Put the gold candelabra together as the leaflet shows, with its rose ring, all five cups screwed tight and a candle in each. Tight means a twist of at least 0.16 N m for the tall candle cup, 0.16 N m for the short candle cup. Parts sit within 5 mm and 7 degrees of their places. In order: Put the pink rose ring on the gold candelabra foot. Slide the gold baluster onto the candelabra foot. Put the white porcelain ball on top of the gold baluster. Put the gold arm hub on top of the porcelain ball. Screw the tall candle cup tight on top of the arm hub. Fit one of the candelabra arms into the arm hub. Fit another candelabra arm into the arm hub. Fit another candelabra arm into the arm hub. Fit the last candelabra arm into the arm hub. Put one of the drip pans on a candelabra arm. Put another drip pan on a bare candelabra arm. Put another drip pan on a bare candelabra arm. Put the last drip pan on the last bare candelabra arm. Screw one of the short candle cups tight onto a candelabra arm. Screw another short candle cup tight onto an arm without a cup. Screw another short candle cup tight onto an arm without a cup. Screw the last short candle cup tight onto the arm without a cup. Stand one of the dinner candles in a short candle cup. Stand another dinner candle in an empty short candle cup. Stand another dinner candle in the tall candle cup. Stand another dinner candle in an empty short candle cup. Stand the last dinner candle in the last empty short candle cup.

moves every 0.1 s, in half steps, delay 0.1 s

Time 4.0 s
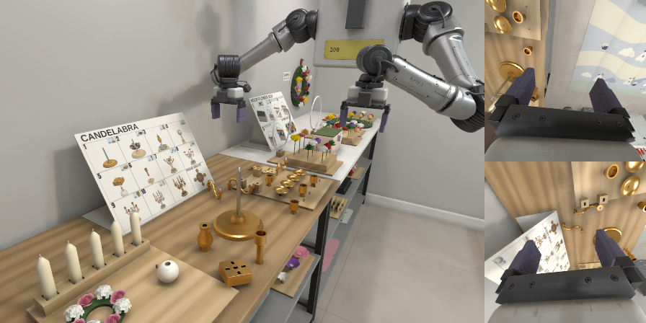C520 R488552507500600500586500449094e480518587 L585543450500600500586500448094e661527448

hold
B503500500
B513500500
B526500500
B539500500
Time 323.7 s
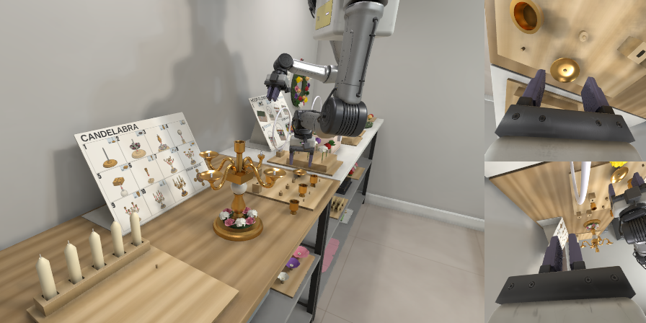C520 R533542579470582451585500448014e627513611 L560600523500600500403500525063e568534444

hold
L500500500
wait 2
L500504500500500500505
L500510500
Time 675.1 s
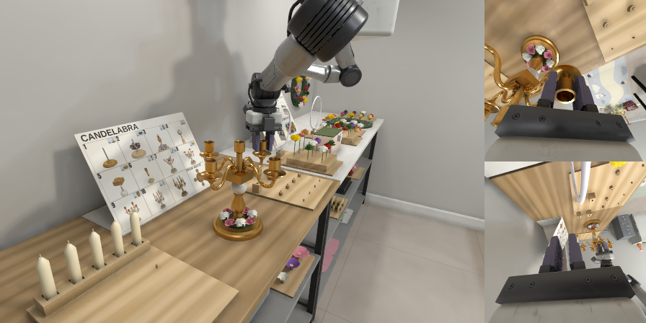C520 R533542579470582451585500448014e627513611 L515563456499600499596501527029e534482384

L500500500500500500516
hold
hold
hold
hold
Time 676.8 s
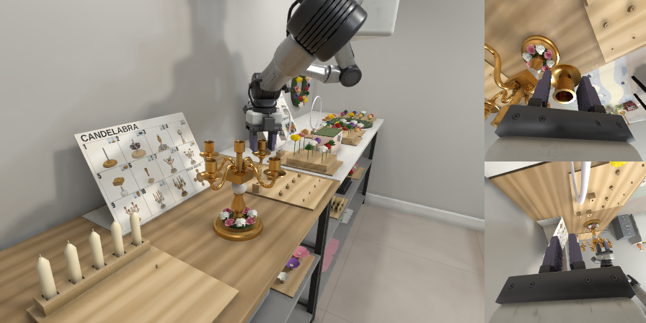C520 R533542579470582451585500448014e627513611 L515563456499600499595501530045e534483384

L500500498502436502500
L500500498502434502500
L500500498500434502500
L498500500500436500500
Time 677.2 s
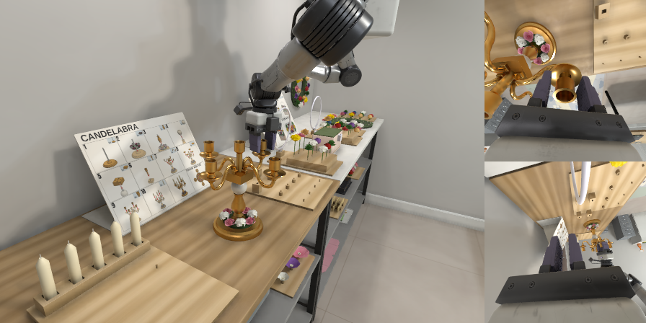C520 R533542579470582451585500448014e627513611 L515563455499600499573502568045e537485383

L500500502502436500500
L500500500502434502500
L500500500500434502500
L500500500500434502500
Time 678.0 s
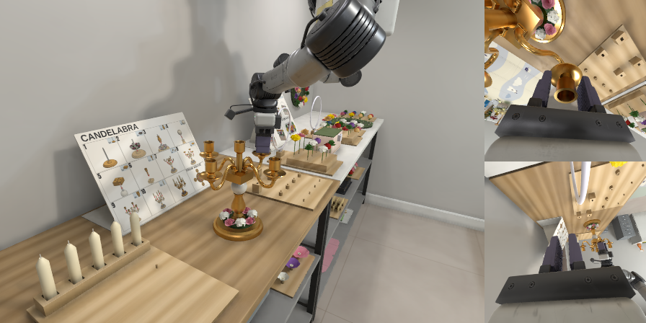C520 R533542579470582451585500448014e627513611 L515562455498600499489501599045e543490383

L500500502502434502500
L500500500502436502500
L500500500500436500500
L500500500500434500500
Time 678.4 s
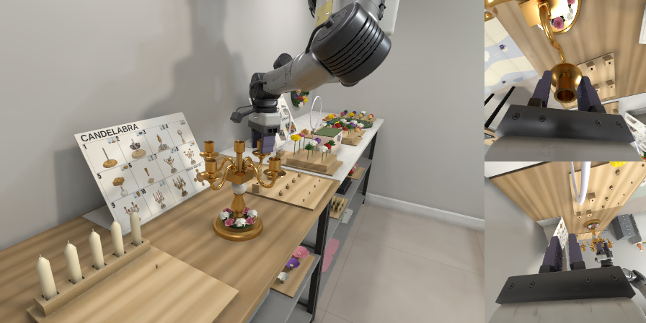C520 R533542579470582451585500448014e627513611 L515562455498600498446500584045e546492384

L500500500502434502500
L502500498502436502500
L502500500500436500500
L500500502500434500500
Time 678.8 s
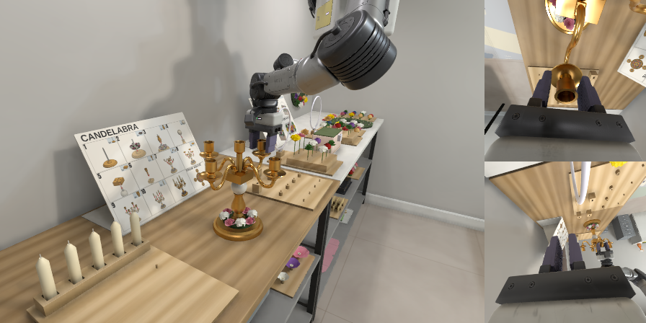C520 R533542579470582451585500448014e627513611 L515562455498600498414499551045e549495384

L498500502502434502500
L500500498502434502500
L500500498500436502500
L500500500500436500500
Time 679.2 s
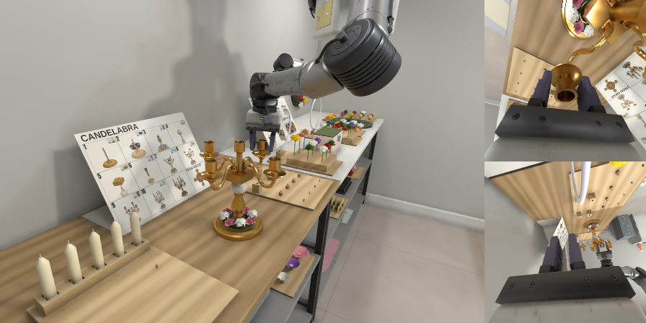C520 R533542579470582451585500448014e627513611 L515562455498600498400498506045e553498385

L500500500500440500500
L500500500502462500500
hold
hold
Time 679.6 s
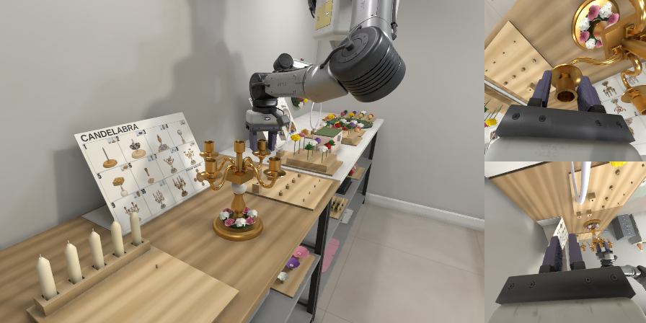C520 R533542579470582451585500448014e627513611 L515562455499600498404498473045e555500386

hold
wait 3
L500500500498500500496
hold
hold
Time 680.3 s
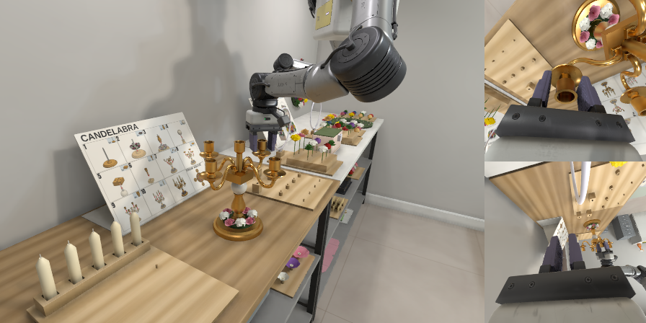C520 R533542579470582451585500448014e627513611 L515562455499600497404498473045e555500386

L500500500500500500505
L500500500500500500505
L500500500500500500505
L500500500500500500505
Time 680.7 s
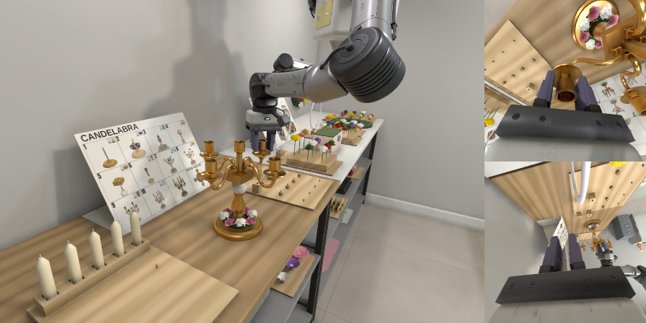C520 R533542579470582451585500448014e627513611 L515562455499600497404498473034e555500386

L500500500500500500505
L500500500500500500505
L500500500500500500505
L500500500
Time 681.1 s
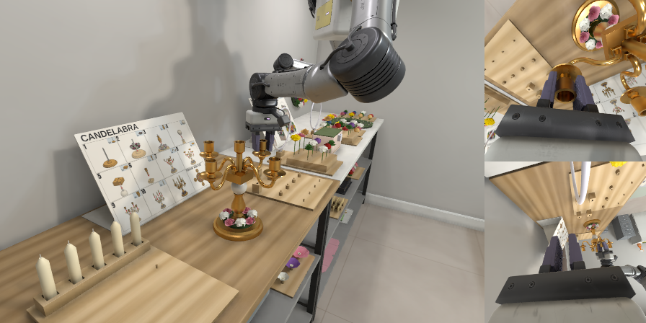C520 R533542579470582451585500448014e627513611 L515563455499600497404498473029e555500386

hold
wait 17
L500500500500508500500
L500500500500536500500
L500500500500566500500
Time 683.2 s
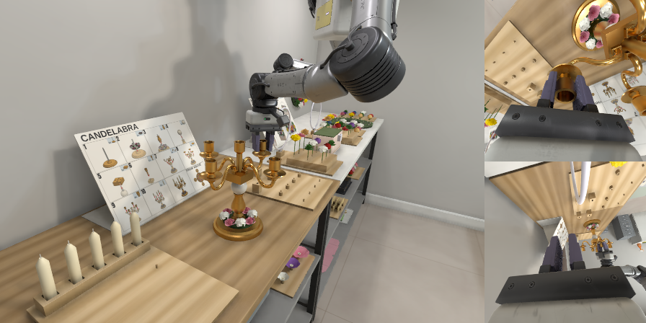C520 R533542579470582451585500448014e627513611 L515563455499600498402498482029e554499386

L500500500500582498500
L500500500498584498500
L500500500498584500500
L500500502498584500500
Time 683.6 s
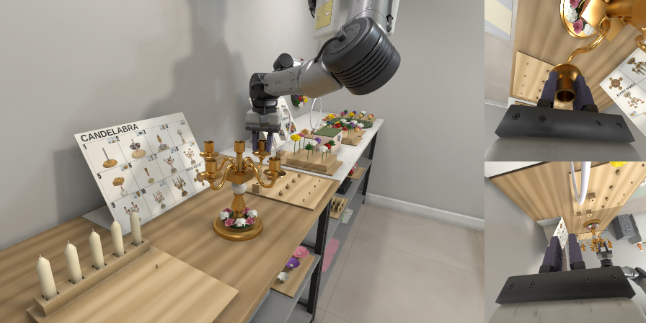C520 R533542579470582451585500448014e627513611 L515563455499600498408499539029e550495385

L500500500498584498500
L500500502498584498500
L500500500500584498500
L500500500500586498500
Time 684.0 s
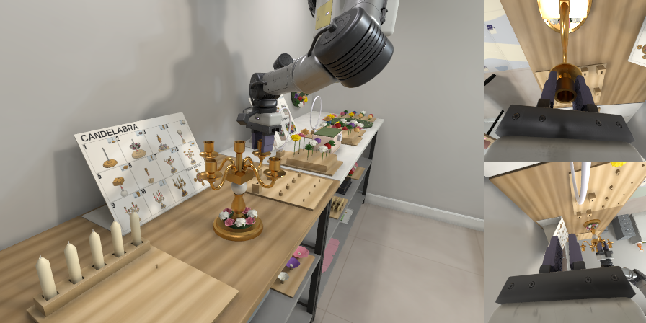C520 R533542579470582451585500448014e627513611 L515563455498600498446501584029e545492384

L500500500498586498500
L500500500498584500500
L500500500498584500500
L500500500498584498500
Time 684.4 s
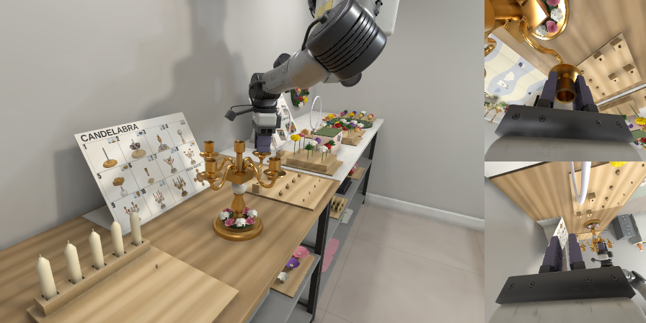C520 R533542579470582451585500448014e627513611 L515563455498600499503501600029e542489383

L500500500498584498500
L500500500498584500500
L500500500498584500500
L500500500498584500500
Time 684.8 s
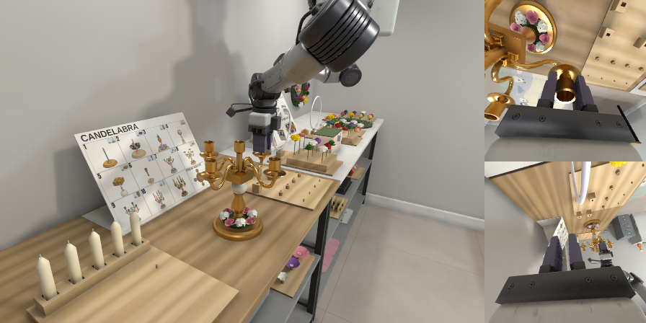C520 R533542579470582451585500448014e627513611 L515563455499600499559502581029e538486383

L500498500498584500500
L500498500496586499500
L500498500496578499500
L500500500498548500500
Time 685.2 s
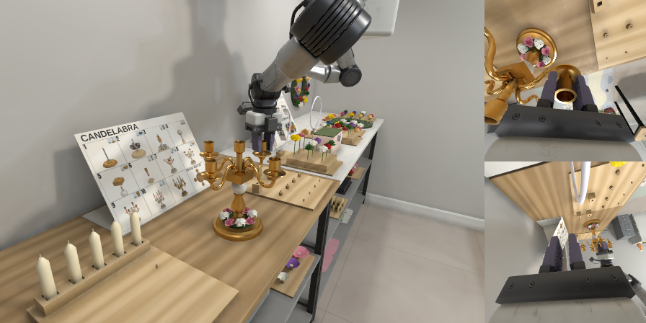C520 R533542579470582451585500448014e627513611 L515563455499600499594501535029e534483384

hold
hold
L500500500500500500516
hold
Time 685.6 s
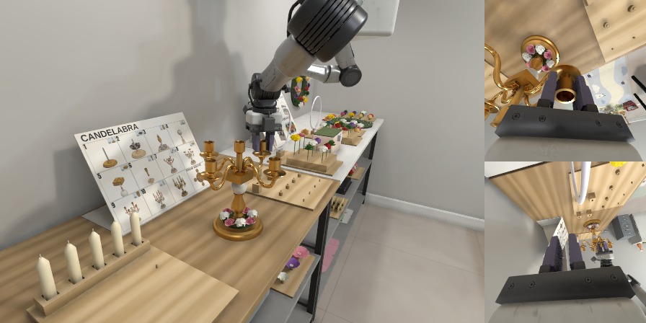C520 R533542579470582451585500448014e627513611 L515563455499600499596501527029e533482384

hold
hold
hold
hold
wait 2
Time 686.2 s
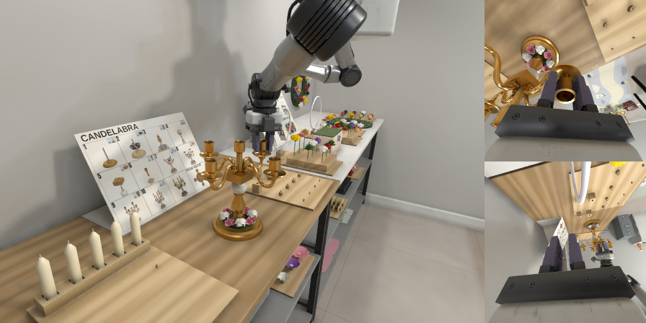C520 R533542579470582451585500448014e627513611 L515563455499600499596501527037e533482384

hold
hold
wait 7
L500500500500494500500
L500500500500472500500
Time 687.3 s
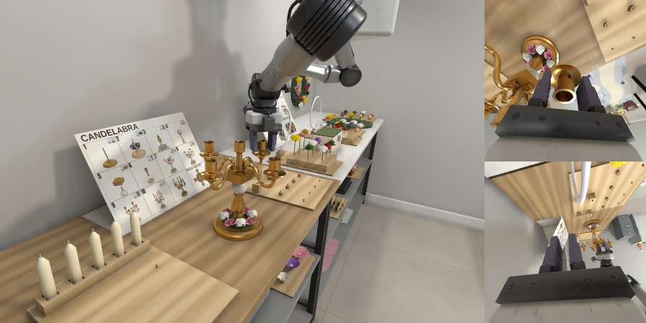C520 R533542579470582451585500448014e627513611 L515563455499600499596501528045e533482384

L500500500500448500500
L500500500502436502500
L500500500502434502500
L500500498500434502500
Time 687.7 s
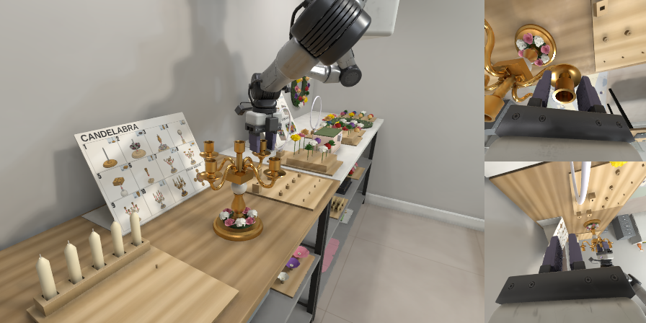C520 R533542579470582451585500448014e627513611 L515563456499600499577502564045e536484383

L500500500500436500500
L500500500502436500500
L500500500502434502500
L500500500500434502500
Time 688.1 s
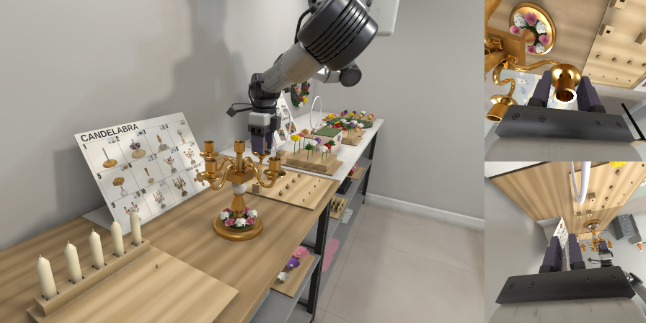C520 R533542579470582451585500448014e627513611 L515563455499600499540501592045e539486383

L500500500500436502500
L500500500502436502500
L500500500502434500500
L500500500500434500500
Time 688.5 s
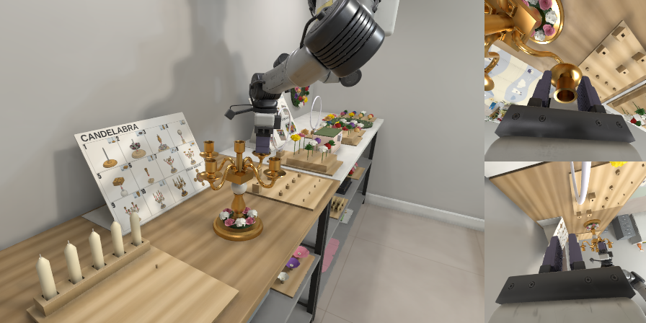C520 R533542579470582451585500448014e627513611 L515563455498600499495501600045e542489383

L498500502500434502500
L500500500500436502500
L500500500502436502500
L500500500502434500500
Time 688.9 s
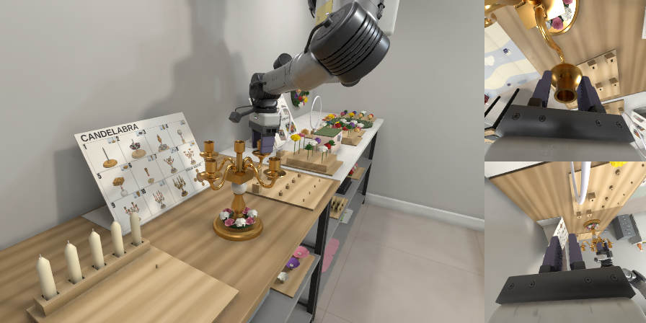C520 R533542579470582451585500448014e627513611 L515563455498600498451500587045e545492384

L500500500502434500500
L500500500500434502500
L500500500500436502500
L500500502500436500500
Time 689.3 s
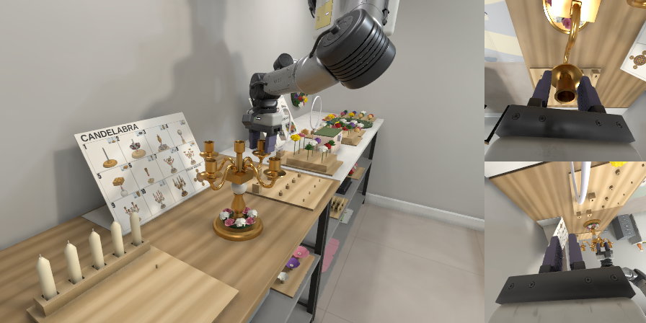C520 R533542579470582451585500448014e627513611 L515563455498600498417499555045e548494384

L500500500502434500500
L500500500502434502500
L500500498500434502500
L500500500500436502500
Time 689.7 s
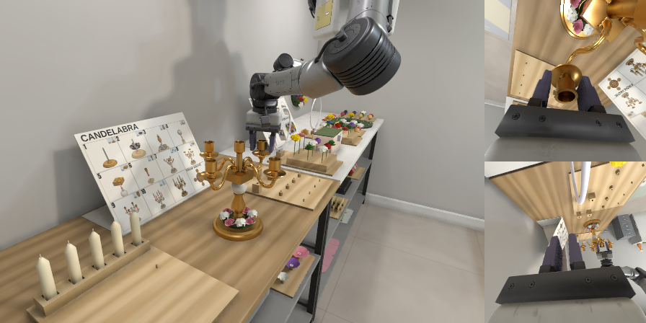C520 R533542579470582451585500448014e627513611 L515563455498600498401498512045e552497385

L500502502502436502500
L502500500502440500500
L500500500500462500500
hold
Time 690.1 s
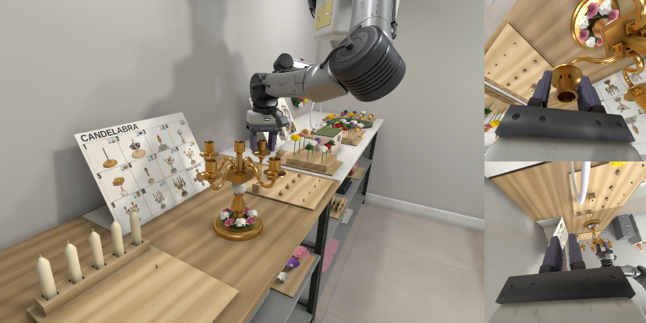C520 R533542579470582451585500448014e627513611 L515563455498600498404498473045e555500386

hold
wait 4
L500500500500500500496
hold
hold
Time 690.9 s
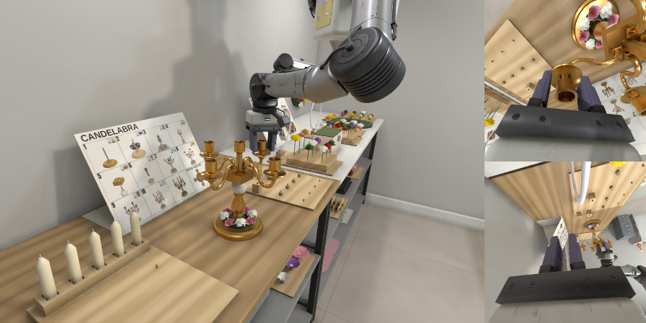C520 R533542579470582451585500448014e627513611 L515563455498600497404498473045e555500386

hold
L500500500500500500496
hold
L500500500500500500496
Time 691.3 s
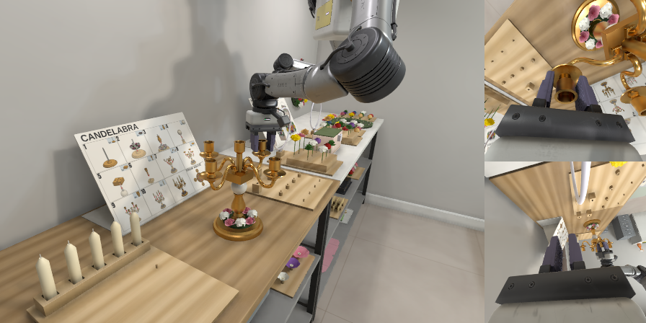C520 R533542579470582451585500448014e627513611 L515563455498600497404498473037e555500386

hold
L500500500500500500496
hold
L500500500500500500496
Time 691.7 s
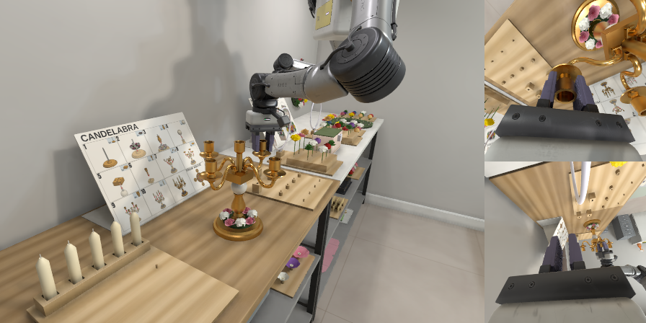C520 R533542579470582451585500448014e627513611 L515563455498600498404498473030e555500386

hold
L500500500500500500496
L500500500500500500505
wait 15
L500500500500508500500
L500500500500536500500
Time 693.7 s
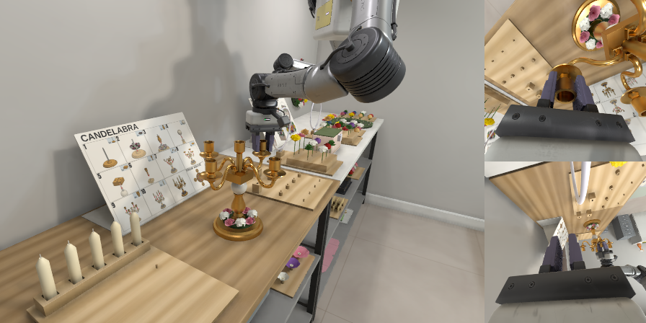C520 R533542579470582451585500448014e627513611 L515563455499600498404498473029e555500386

L500500500500566500500
L500498500498582500500
L500500500498584500500
L500500500498584500500
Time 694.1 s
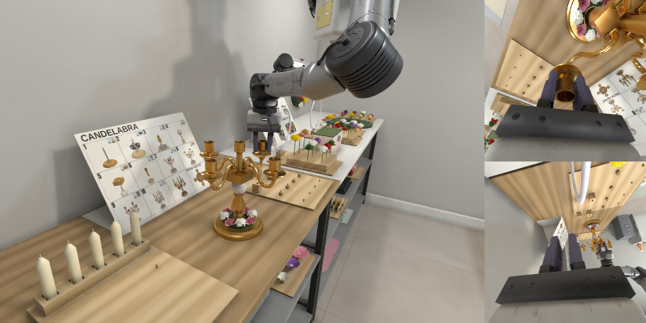C520 R533542579470582451585500448014e627513611 L515563455498600498402499518029e551496385

L500500500498584498500
L500500500498584498500
L500500500498584498500
L500500500498586498500
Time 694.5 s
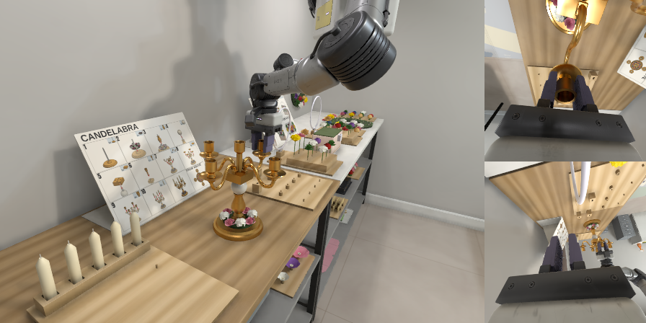C520 R533542579470582451585500448014e627513611 L515563455498600498429500570029e546493384

L500500500498586498500
L500500500500584498500
L500500500498584498500
L500500500498584500500
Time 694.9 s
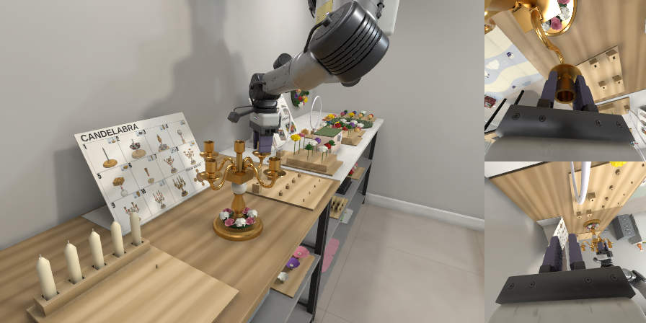C520 R533542579470582451585500448014e627513611 L515563455499600499481501598029e543489383

L498500500498584500500
L500500500498584498500
L500500500498584498500
L500500500498584500500
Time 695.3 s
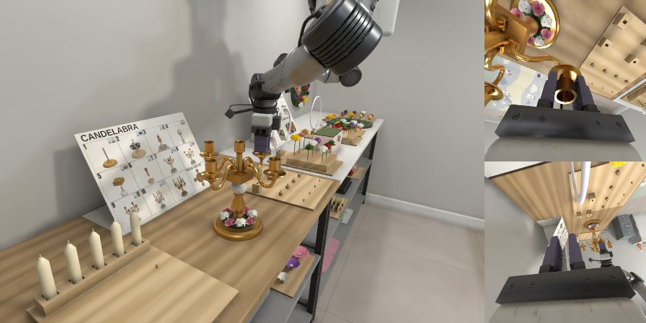C520 R533542579470582451585500448014e627513611 L515563455499600499539501592029e539486383

L500498498498584500500
L498498498498586500500
L498498500498586500500
L498500500496578499500
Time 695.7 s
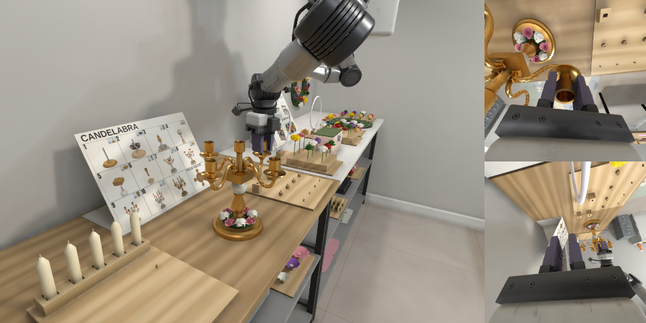C520 R533542579470582451585500448014e627513611 L515563455499600500585501553029e535483383

L498500500498548500500
hold
L500498498
hold
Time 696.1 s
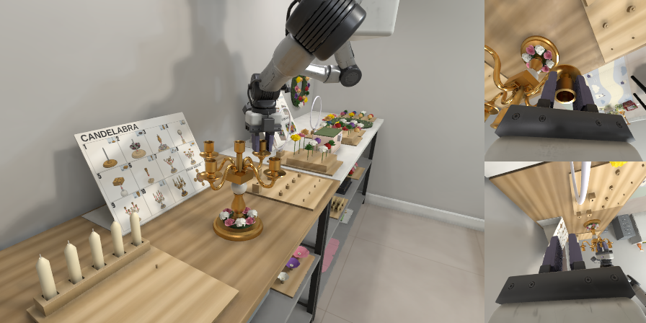C520 R533542579470582451585500448014e627513611 L515563455500600499596501527029e533482384

L500500500500500500516
hold
hold
hold
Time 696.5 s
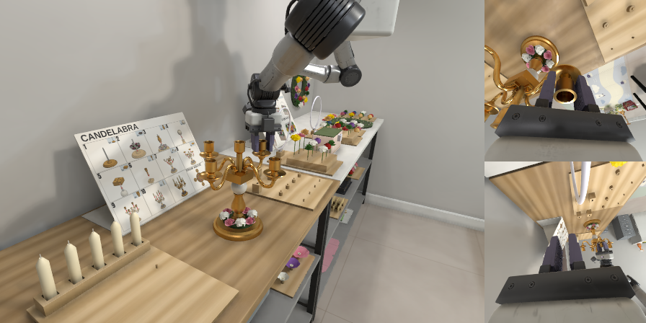C520 R533542579470582451585500448014e627513611 L515563455500600499596500527041e532481384

hold
hold
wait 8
L500500500500494500500
L500500500500472500500
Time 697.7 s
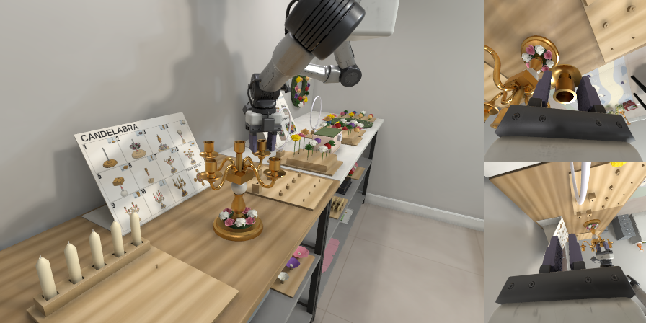C520 R533542579470582451585500448014e627513611 L515563456500600499596501528045e532481384

L500500500500448500500
L500500500502436502500
L500500500502434502500
L502500500502436502500
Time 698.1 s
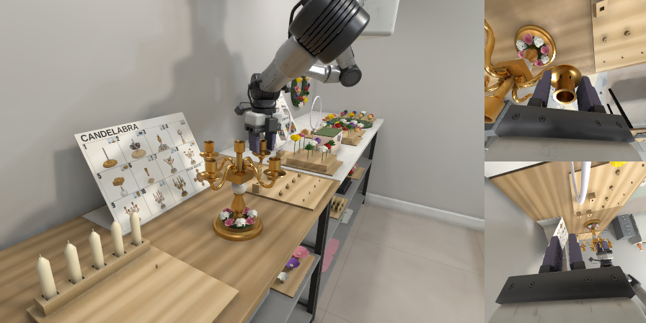C520 R533542579470582451585500448014e627513611 L515563455499600500577501564045e535483383

L500500500500436500500
L500500500500434500500
L500500500500434502500
L500500500502434502500
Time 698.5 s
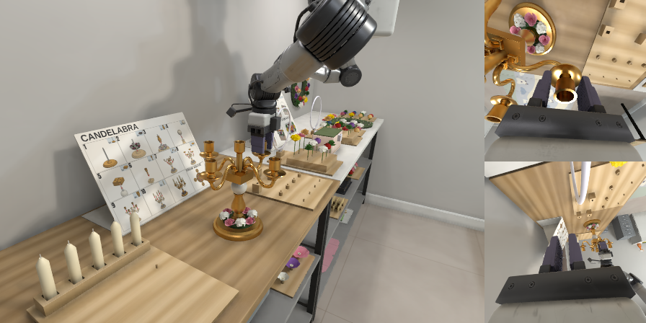C520 R533542579470582451585500448014e627513611 L515563455499600499540501592045e538486383

L500500500502436502500
L500500500502436500500
L500500500500434500500
L500500500500434500500
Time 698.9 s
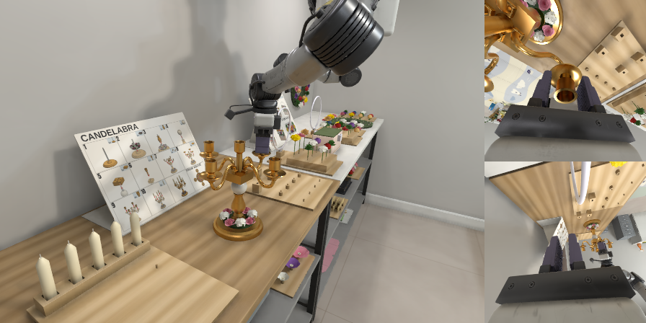C520 R533542579470582451585500448014e627513611 L515563455498600500495500600045e541488383

L500500500500436502500
L500500500502436502500
L500500500502434502500
L498500500500434502500
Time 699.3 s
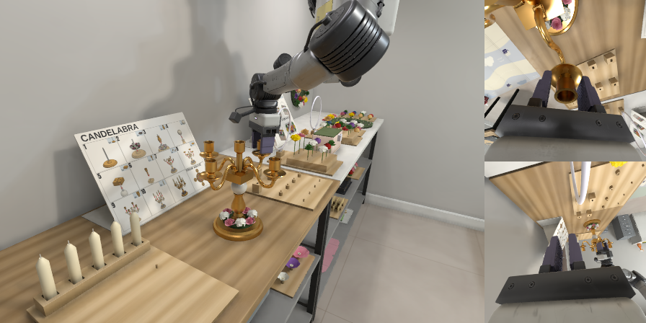C520 R533542579470582451585500448014e627513611 L515563455497600499451499587045e545491383

L500500500500434502500
L500500500500436500500
L500500500502436500500
L500500500502434502500
